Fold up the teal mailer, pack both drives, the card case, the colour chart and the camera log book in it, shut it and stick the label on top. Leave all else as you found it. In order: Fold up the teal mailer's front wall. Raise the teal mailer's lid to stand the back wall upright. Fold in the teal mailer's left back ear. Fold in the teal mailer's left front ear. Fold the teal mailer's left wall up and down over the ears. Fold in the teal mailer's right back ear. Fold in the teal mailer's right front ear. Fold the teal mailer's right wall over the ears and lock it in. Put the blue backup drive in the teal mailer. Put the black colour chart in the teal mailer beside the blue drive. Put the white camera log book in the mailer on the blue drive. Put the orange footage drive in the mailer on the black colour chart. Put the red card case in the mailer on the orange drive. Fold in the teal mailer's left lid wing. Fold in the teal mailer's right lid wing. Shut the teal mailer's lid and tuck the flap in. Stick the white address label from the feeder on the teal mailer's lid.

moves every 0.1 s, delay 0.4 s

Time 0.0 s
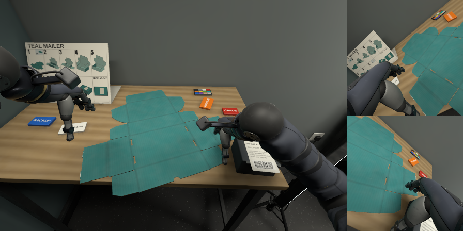C540 R535598328500600500502500600096t515488623i521606624m504606625r487607622l472604602e597597286 L435571327500600500498500400096t515512623i521394624m504394625r487393622l472396602e379577281

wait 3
Re502498497 Le498498496
R500501500e503495494 L500501500e497496494
Re503494493 Le497495493
Re503494492 Le497495492
Re504492492 Le496493491
Re504491491 Le496491490
Re504490490 Le496490489
Re504489488 Le496489488
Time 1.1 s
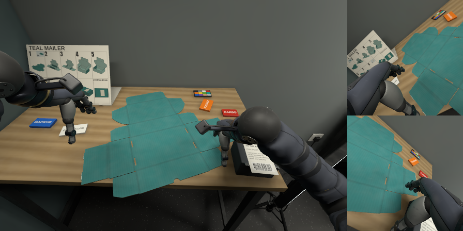C540 R535601328500600500502500600096t515488623i521606624m504606625r487607622l472604602e598598284 L435574327500600500498500400096t515512623i521394624m504394625r487393622l472396602e378579279

Re505487488 Le495488487
Re505487488 Le495488487
Re504487489 Le496487487
Re503487489 Le496487487
Re503486489 Le497486487
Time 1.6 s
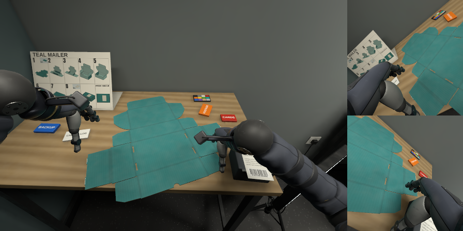C540 R535610328500600500502500600096t515488623i521606624m504606625r487607622l472604602e600602279 L435583327500600500498500400096t515512623i521394624m504394625r487393622l472396602e376583274

Re503485489 Le497485487
Re503485489 Le497485488
Re503485490 Le497485488
Re502485490 Le498485489
Re502485490 Le498484489
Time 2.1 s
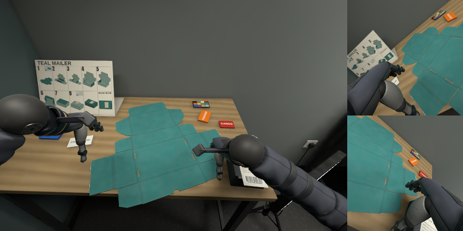C540 R535621328500600500502500600096t515488623i521606624m504606625r487607622l472604602e602606273 L435594327500600500498500400096t515512623i521394624m504394625r487393622l472396602e374587267

Re502485491 Le498485490
Re501487493 L500499500e499487492
Re501490495 Le499490494
R500499500e501492496 Le499492495
Re500494497 Le500494496
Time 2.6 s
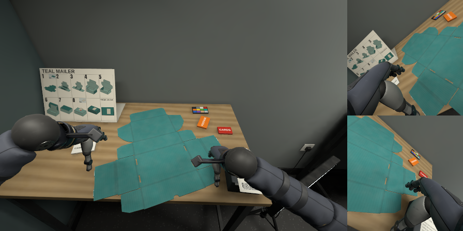C540 R535633328500600500502500600096t515488623i521606624m504606625r487607622l472604602e603609267 L435606327500600500498500400096t515512623i521394624m504394625r487393622l472396602e373590261

L500499500
hold
hold
hold
hold
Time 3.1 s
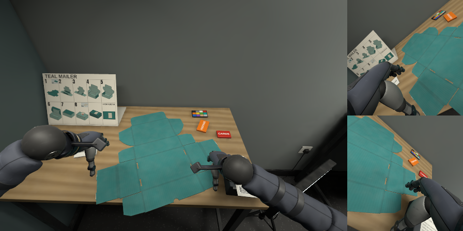C540 R535639328500600500502500600096t515488623i521606624m504606625r487607622l472604602e604610265 L435613327500600500498500400096t515512623i521394624m504394625r487393622l472396602e372592257

hold
Li498500500m500513500r500505501
Li496500500m500539491r500528499l501515506
Li495500500m501556468r501560478l505546502
Lm502546454r502559452l507563478
Li498500500m502523460r504534447l506547454
Lm501506479l504519457
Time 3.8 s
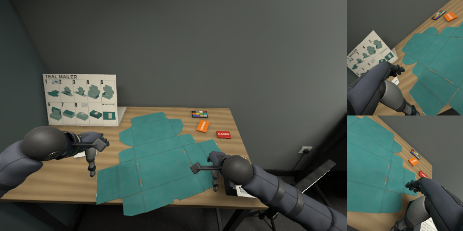C540 R535640328500600500502500600096t515488623i521606624m504606625r487607622l472604602e604611265 L435613327500600500498500400096t515512623i521394624m504397625r487394622l472396602e372592257

Lr500500488l500500479
Ll500498495
R499499501500499500500t500506501i500494501m500493500r500493500l500495503 L501503500t500494501i500506501l500500497
R496499503500496500500t500507502i500493502m500499500r500494500l500496502 L504510501t500488501i500511501l501500498
R491500506500494500500t500518504i500490503m500493501r500493500l500495503 L507517503500501500500t500487501i500512501
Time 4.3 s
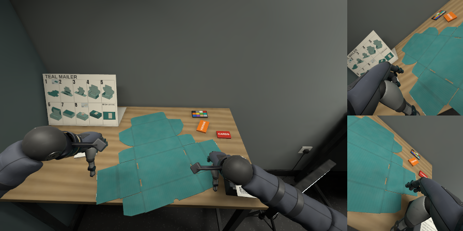C540 R535640328500600500502500600096t515488623i521606624m504606625r487607622l472604602e604611265 L435613327500600500498500400071t515512623i516395624m506456576r490460569l479462567e372592257

R488501508500492500500t500506500i500495500m500495500 L509522504501501500500t500489498i499514493
R486501509500490500500t500501499i500498499m500496500r500495500l500497501 L511525504502501500500t500489492i500514487
R484501510500489500500m500496499r500496500 L514527503503502500500t501487483i501513483
R482502512500487500500t500499500m500499500 L517529501504502500500t500490485i501510489
R478504514500485501500t501521501i500490501m500493500 L521532499506502499500t500490490i500503495
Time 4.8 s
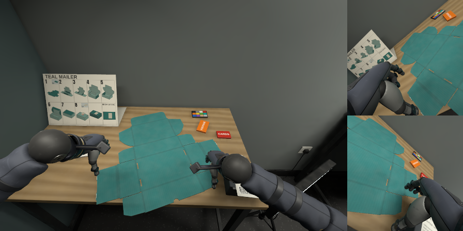C540 R533639329500600500497500600089t515496625i521599626m504603626r488600622l472598605e603610266 L436617328500600500497500400055t515501624i516405625m506456575r490460566l479461560e374594258

R474505516500484501500t500504500i500497500m500499500 L524533498507503499500t500496496i500502499
R472506517501483500500t500515500i500492501m500495500e486495517 L526532495508503500500t500497499i500502500
R471507517501482500500t499489498i500504499m500501500l501498501 L529531491511503499500i500502499m500500499
R470508516500481501500t500491499 L534529482514504498500t500495499i501507498m500500497r500499498l500500498
R470510516500481501500l500499501 L535526475516505498500t500499500i500501500m500500499r500499500l500500499
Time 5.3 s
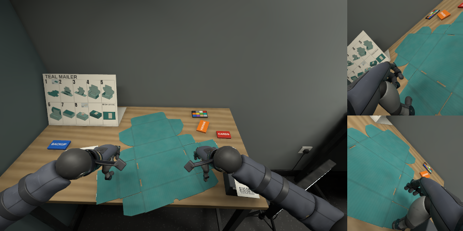C540 R524641335500600499475501597078t515502626i521594626m504596625r488595622l472595606e598610272 L445632329501600506494506400028t516484608i516425608m506456575r490460566l479461560e379603255

R470512515501482500500l500501500 L532521472516504498500t501496499i501504499m500500499r500500499l500500499
R471515513501484500500l499502499 L528518472514503498500t500501500i499497501m500500502r500500501l500500501e515515465
R473516512500486501500 L523516473511503498500t500501500
R476517510500488501500 L519515476509502499500m500500501
R480516508500489500500 L516513480507501499500i500499500
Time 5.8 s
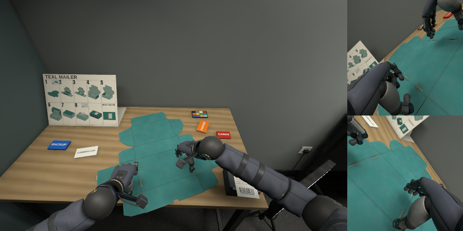C540 R508646345500600499444501583078t515501625i521594625m504594625r488595622l473594607e589608282 L461648323504596527487527405020t516478606i517430607m506456573r490460565l479461559e388616243

R483514506500491500500 L513511482505501499500
R485513506501492501500 L510508484504502499500
R488510505501494501500 L507506487504501499500
R494505503
L501501498
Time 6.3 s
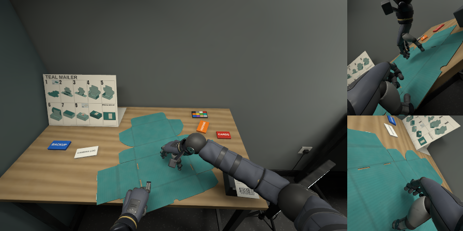C540 R494655351501600499424501566079t515500624i521594625m504594625r488595622l473593608e577607288 L474657310508589545484546412023t516479606i516427607m506456574r490460566l478461560e395623226

R500500499500500500500
L500500500
R500501500
R500505500
R500509500
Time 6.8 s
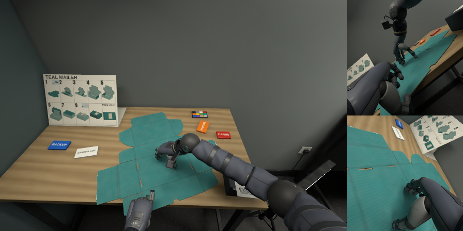C540 R489659353500600500419500559079t515500624i521594625m504594625r488595622l473592608e572607290 L477659305510586549484550415023t516479606i517427607m506456574r490460566l478461560e397624221

R500510500
R501511500
R501511499
R502511499m500503500
R502510499m500503501
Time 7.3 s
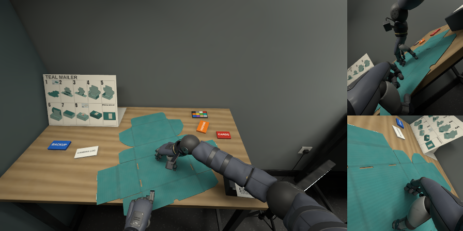C540 R489661353500600500419499559079t515499624i521594625m504593625r488595622l473592608e572608290 L477659305510586549484550415023t516479606i517427607m506456574r490460566l478461560e397624221

Rm500504501
R503509499t500502500m500505501
hold
R502509499m500505501
Rm500505501
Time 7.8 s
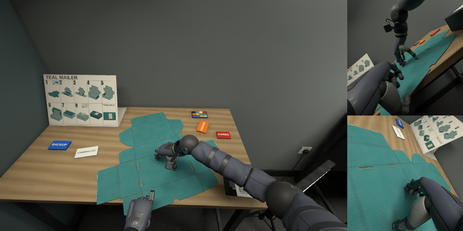C540 R489661353500600501419499559080t515498624i521594625m504592624r488595622l473592608e571608290 L477660305510586549484550415023t516479606i517427607m506456574r490460566l478461560e397624221

hold
Rt500502501m500506502
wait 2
Rm500507501 L500504502
L499508502
L500510502
R501509499m499508500 L500510503e501501504
L500510505
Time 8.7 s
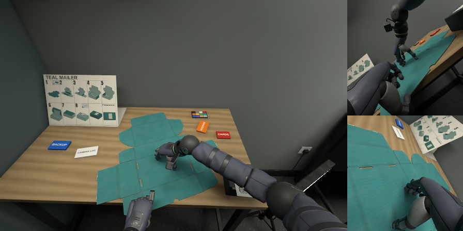C540 R489661353499600501419499559079t515499625i521594625m504593626r488595622l473592608e571608290 L477660305510586549484550415023t516479606i517427607m506456574r490460566l478461560e397624221

R501509500 L500510507
L500508511
L499506515
L498503517
L497498516
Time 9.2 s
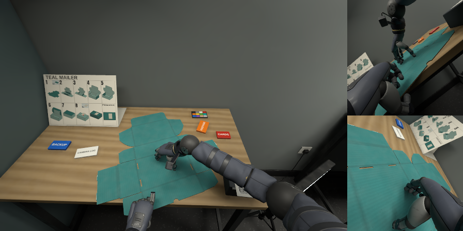C540 R489661353499600501419499559080t515499625i521594625m504596625r488595622l473593608e571608290 L477665306510586549484550415023t516479606i517427607m506456574r490460566l478461560e398624222

Rt501501499m500504500 L498490512499500500500
L499483507498500501500
Rm500504501 L499480505
Rt501502500m500503501 L498480506498500500500
Rm500502501 L498482507t500499499
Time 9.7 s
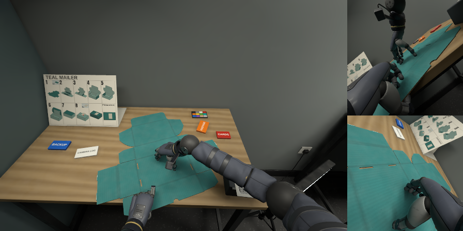C540 R489661353499600501419499559081t515499625i521594625m504596625r488595622l473593608e571608290 L476666313510587549484550415023t516480606i517427607m506456574r490460566l478461560e399625226

Rt500502501m500501501 L497483508498500500500e494497513
L497485508t500498498
Rm500500501 L498488508
L499490508499500500500t500497498
L499492508
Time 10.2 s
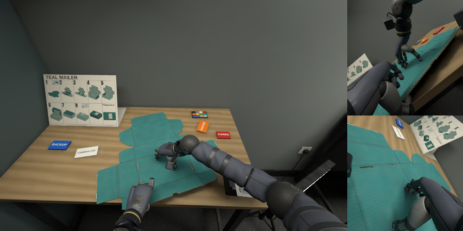C540 R489661353500600501419499559081t515499624i521594625m504597625r488595622l473593608e571608290 L475656316509588547484548414024t516481607i517427607m506456574r490460566l478461560e397624230

Rm500499500 L498493508499500501500
L498495506498500501500
L499497504t499496498
Rm500498501
Lt499496498
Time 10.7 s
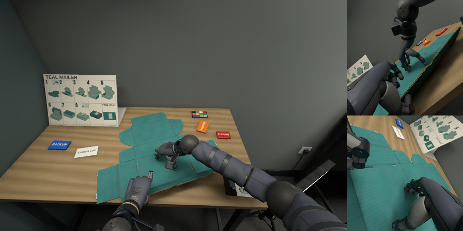C540 R489660353500600501419499559081t515499624i521594625m504596626r488595622l473593608e571608290 L474651319509589546483547413024t517481607i517427607m506456574r490460566l478461560e396623235

Rm501497501
Rt499503500
Lt499497498
Rm501496501
Rt499503501
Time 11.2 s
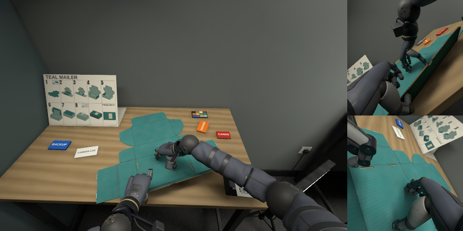C540 R489661353499600501419499559081t515499624i521594625m504596625r488595622l473593608e571608290 L474650320508589545483545413023t517480606i517427607m506456574r490460566l478461560e395623237

Rm501495501 L500500502t499498499
L499499504
R503510498 L498498506498500500500t499499499
Rt499502500m501496500 L497497510497500500500
Rt500505501i500498501m500498500 L496497513496500501500t498499500
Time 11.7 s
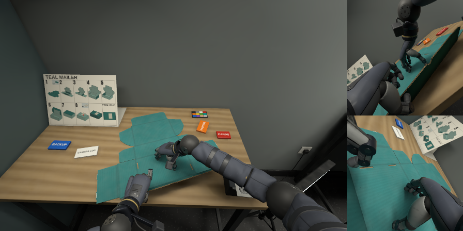C540 R489661354499600501419499559081t515499624i521594625m504596625r488595622l473593608e571608290 L474650320508589545483545413022t517478606i517427607m506456574r490460566l478461560e395623237

Rt500509501i500495501m500497500 L495496517495500501500t498500500
R502509499t500512501i500494501m500496500 L494497520495500501500
Rt501514500i500494500 L493499522495500502500
Rt501516500i500494500m500495500 L492501522494500502500t498499500
Rt501511500i500497500m500497500 L492502520495500501500e496492519
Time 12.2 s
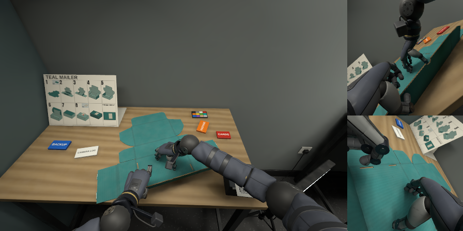C540 R489661354500600501419499559080t515500625i521593626m504596625r488595622l473593608e571608290 L473648324508591541483542411022t517479606i517427607m506456574r490460566l478461560e395623241

Rt501503500i500501500m500499500 L493503517496500501500
Rt501498500i500503500 L495505514496500501500
R502509499t501495500i500504500m500501500 L496505511
Rt501494500i500505500m500502500 L497504507498500500500t499500500
Rt501493500 L498503504
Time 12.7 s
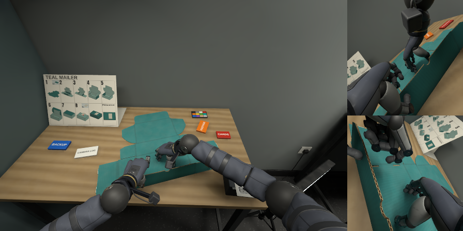C540 R489661353500600500419500559064t514511625i521587626m504592625r488595622l473593608e571608291 L469648333506594533482533407023t516480606i517427607m506456574r490460566l478461560e394620250

Rt501492500
Ri500501500l500502499 Lt500500501
Rt501492500
hold
Rt501492500
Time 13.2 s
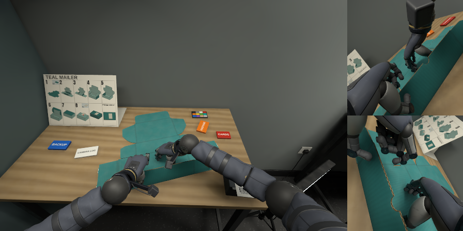C540 R489661353500600500419500559068t514509625i521592626m504593625r488595622l472594608e571608291 L469649336506595530482530406023t516479606i517427607m506456574r490460566l478461560e394619254

Ri500501500
hold
Rm500501500 L501501499
L502500495501501500500
L504498491502502500500
L505497488502502500500
L506497486503503500500
L507499484503503499500
L508501483503503499500
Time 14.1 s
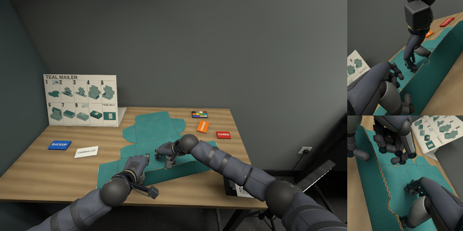C540 R489661353500600500419500559070t514509625i521593626m504593625r488595622l473593608e571608290 L469648334507595531481531407023t517480607i517427607m506456574r490460566l478461560e394619253

L508504484502503500500t500499499
L506505487501503500500t500500499
L504504491501503499500
L503503495
hold
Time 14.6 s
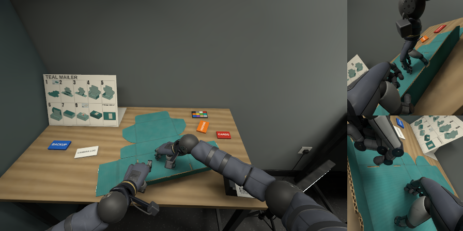C540 R489661353500600500419500559070t514508625i521593626m504594625r488595622l473593608e571608290 L473647326509593535477536410023t517480607i517427607m506456574r490460566l478461560e393620247

hold
hold
hold
L500500500
hold
R504506499 L501501502
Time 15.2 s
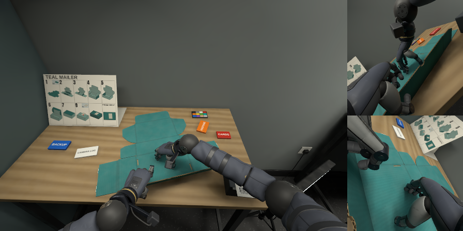C540 R489661353500600500419500559070t514508625i521593626m504594625r488595622l473593608e571608290 L474649323511593536475538411023t517480606i517427607m506456574r490460566l478461560e392620243

R504503499 L503501504501501500500
R504501502500499501500 L505501505501502500500
R504499507501497501500t501497500 L506501506502503500500
R504500512501497501500t501501500i500499500 L506502507502503499500
R503501514500498501500t500498499i500501499 L506502508502504499500
R502503511 L506502507502503499500
R502505508 L505501505502502500500
R502506505 L503500502501501500500
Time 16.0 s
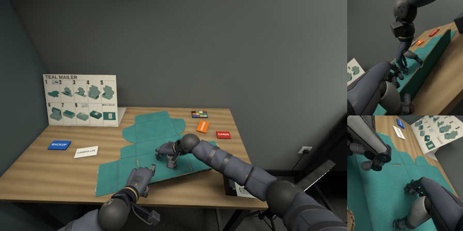C540 R490660354500600500418499557078t515501625i521594626m504594625r488595622l473593608e571607290 L476649324512592537472539412023t517480606i517427607m506456574r490460566l478461560e393620244

Rm500501501
Rt497502501 L500501502
Rt496502501m499502501
hold
Rt496503500
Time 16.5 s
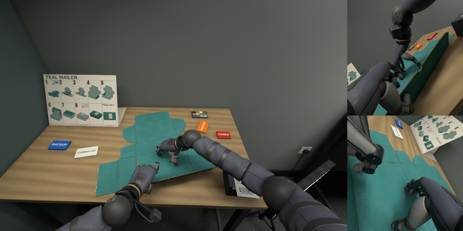C540 R490661360498600500417499556081t517498624i521595625m504593625r488595622l473593608e569606293 L478649328514591540469542415023t517480606i517427607m506456574r490460566l478461560e394621247

Rt495503500m499503500
Rt495504500m499504500 L501501502
Rt495504500
hold
Rt494504500
Rm500503501
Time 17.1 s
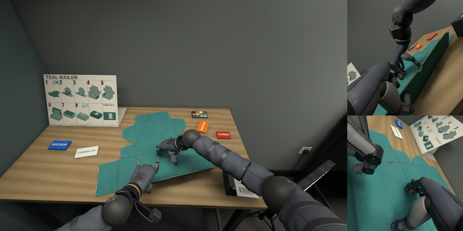C540 R490661360498600500417498556081t517498624i521595625m504593625r488595622l473593608e569606293 L478649328515591540469542415023t517480606i517427607m506456574r490460566l478461560e394621247

R502507501t495505500
R502510501
R502513501
R502515501
R502516501t497506501
R503515500t497507501
hold
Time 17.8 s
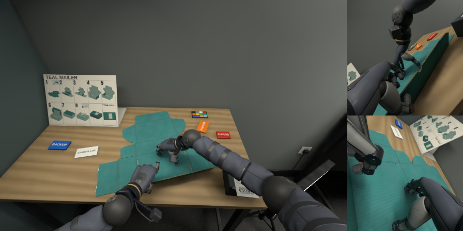C540 R490661360498600501417498556081t514498624i521595625m504594625r488595622l473593608e569606293 L479649328515591540469542415023t517480606i517427607m506456574r490460566l478461560e394621247

Rt497508501
R503514500500499500500m499505501
Rt498509502m499506501
Rt498509501
hold
Rt498510501
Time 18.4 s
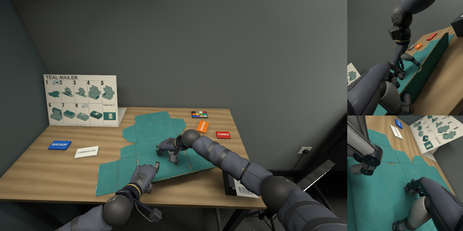C540 R490661360499600501417498556082t514497624i521595625m504593625r488595622l473594608e568606293 L479650328515591540469542415023t517480606i517427607m506456574r490460566l478461560e394621247

hold
Rt498510501m500506500
L499501503
L499501504
Rt498511500 L499500506499500500500
L499499507
L499499508498500500500
Rt499511501m500503501 L499499508498500501500
L499499509e498496510
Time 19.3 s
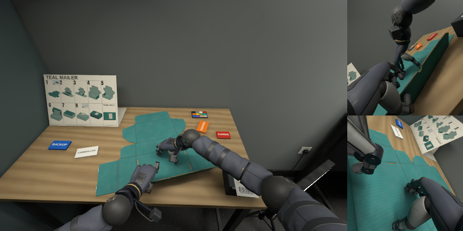C540 R490661360499600501417499555082t515498624i521595625m504596625r488595622l473594607e568606294 L478649328515591540469542415023t517480606i517427607m506456574r490460566l478461560e394621247

Rt499512501m500502501 L499500509499500500500t500499500
L498500509498500500500
Rm500502501 L498500509498500501500
L498500509498500501500t499499500
Rt498513502m500501501 L498500509498500500500
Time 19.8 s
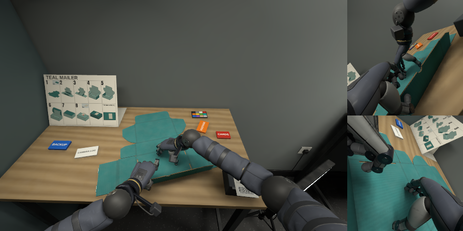C540 R490661360499600501417498555082t515498624i521595625m504596625r488595622l473594607e568606294 L478648331514591538468540414023t517480606i517427607m506456574r490460566l478461560e394620251

L498500509498500500500
L498500509498500501500
Rm500501500 L498500509498500501500
L498501509
Rm500500501 L497502509498500500500t498498499
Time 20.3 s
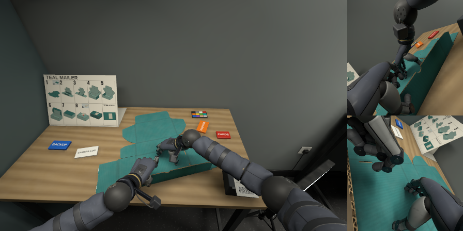C540 R490661361499600501417498555082t515498624i521595625m504596625r488595622l473594607e568606294 L477648334513593535468538413023t517480607i517427607m506456574r490460566l478461560e393618255

Rt499514501m500500501 L497502509498500501500
L497502509498500501500
Rt499514500m500499500 L498502507
hold
hold
